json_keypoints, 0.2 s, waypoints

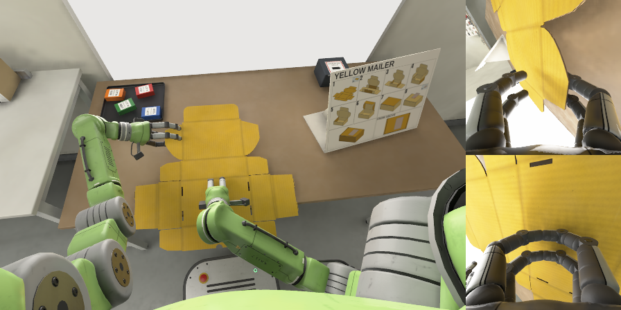R 377 5 772, 62 -2 -79, -79 2 -62, 0, tips 19 -5 130, 18 4 130, -18 5 130, -18 -5 130. L 586 141 823, 16 -83 -54, 26 56 -78, 53, tips 19 34 146, 18 -34 146, -18 -34 146, -18 34 147. Base. Camera 99 -8 1496, 49 -7 -87, -13 -99 0
{"right": {"points": [302.9, 7.7, 866.4, 384.8, 5.0, 778.2, 369.1, 5.4, 765.9], "thumb": [18.9, -5.4, 129.6], "index": [18.4, 3.8, 129.9], "middle": [-18.4, 4.8, 130.1], "ring": [-18.4, -4.9, 130.4]}, "left": {"points": [566.7, 239.9, 887.7, 595.2, 161.1, 794.4, 576.0, 120.3, 851.4], "thumb": [19.0, 34.4, 146.5], "index": [18.4, -34.3, 146.2], "middle": [-18.4, -34.0, 146.5], "ring": [-18.4, 34.1, 146.6]}, "base": [0.0, 0.0, 0.000]}

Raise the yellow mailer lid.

{"right": {"points": [302.5, 8.2, 860.8, 384.6, 5.6, 772.8, 368.9, 6.0, 760.4], "thumb": [18.6, 12.5, 115.1], "index": [18.4, -23.4, 105.7], "middle": [-18.4, -23.1, 105.7], "ring": [-18.4, 23.7, 105.7]}, "left": {"points": [566.5, 239.6, 888.0, 595.0, 160.9, 794.7, 575.8, 120.0, 851.7], "thumb": [18.2, 33.6, 146.5], "index": [18.4, -34.6, 146.3], "middle": [-18.4, -34.4, 146.5], "ring": [-18.4, 34.5, 146.6]}}
